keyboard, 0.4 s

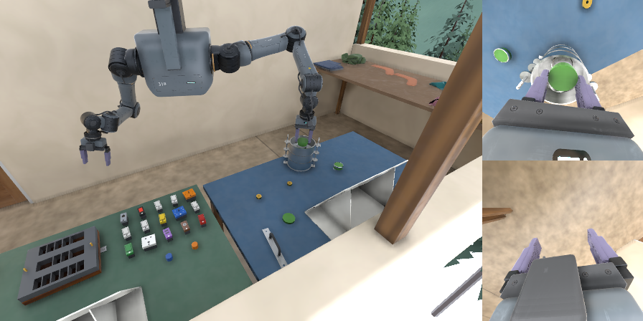R -723 685 923, -17 97 -18, -98 -18 -5, 94. L 299 651 1032, 0 100 0, -97 0 24, 53. Base. Camera 835, -2 60 80, 100 3 0

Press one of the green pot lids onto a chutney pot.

L> f35 q1 x10
